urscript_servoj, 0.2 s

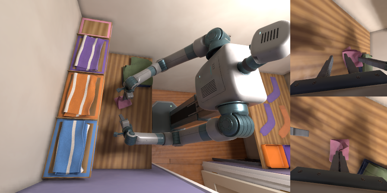R joints 26 10 -41 95 23 -98 26, 568 -48 102, 15 10 -98, 30 -95 -5, 3. L joints 10 5 1 93 43 -85 18, 584 124 93, 27 -62 -74, 17 -73 67, 46. Torso joints 939. Base. Camera 584 338 1202, -16 -35 -92, -98 -1 17
servoj([0.4530, 0.1683, -0.7115, 1.6581, 0.3994, -1.7096, 0.4572]) # right
rq_move(250) # right
servoj([0.1762, 0.0868, 0.0134, 1.6274, 0.7571, -1.4856, 0.3158]) # left
rq_move(164) # left
set_torso([0.939])
set_base([0.000, 0.000, 0.0000])

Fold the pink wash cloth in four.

servoj([0.4536, 0.1636, -0.7132, 1.6762, 0.3957, -1.7227, 0.4666]) # right
rq_move(255) # right
set_base([0.000, 0.000, 0.0003])
